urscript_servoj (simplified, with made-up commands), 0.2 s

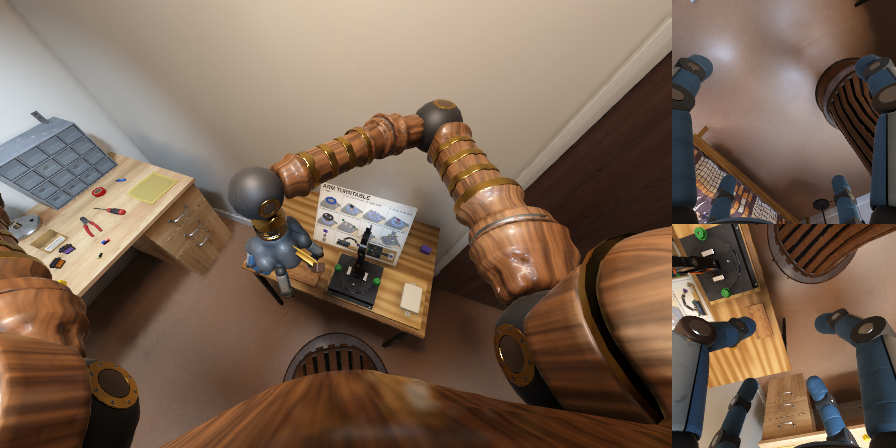R joints 12 84 -88 134 87 -96 30, 346 84 444, 0 0 -100, -3 100 0, 92, tips 0 -57 183, 61 0 184, 0 55 183, -63 0 184. L joints 40 89 93 130 -87 -89 -9, 0 674 421, 0 -1 -100, 95 -32 1, 195, tips 0 110 179, 110 0 179, 0 -110 179, -110 0 179. Torso joints 516. Base. Camera 105 -5 988, 54 -8 -84, -13 -99 0
right: servoj([0.2034, 1.4646, -1.5306, 2.3355, 1.5194, -1.6709, 0.5265])
right: rq_move(134)
right: set_thumb([0.000, -0.057, 0.183])
right: set_index([0.061, 0.000, 0.184])
right: set_middle([0.000, 0.055, 0.183])
right: set_ring([-0.063, 0.000, 0.184])
left: servoj([0.7040, 1.5462, 1.6317, 2.2680, -1.5156, -1.5478, -0.1593])
left: rq_move(0)
left: set_thumb([0.000, 0.110, 0.179])
left: set_index([0.110, 0.000, 0.179])
left: set_middle([0.000, -0.110, 0.179])
left: set_ring([-0.110, 0.000, 0.179])
set_torso([0.516])
set_base([0.000, 0.000, 0.0000])

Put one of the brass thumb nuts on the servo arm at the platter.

right: servoj([0.2012, 1.4645, -1.5306, 2.3332, 1.5195, -1.6710, 0.5266])
right: rq_move(16)
right: set_thumb([0.000, -0.103, 0.181])
right: set_index([0.141, 0.000, 0.161])
right: set_middle([0.000, 0.105, 0.180])
right: set_ring([-0.137, 0.000, 0.164])
left: servoj([0.7043, 1.5456, 1.6324, 2.2653, -1.5153, -1.5475, -0.1569])
set_base([0.000, 0.000, 0.0001])
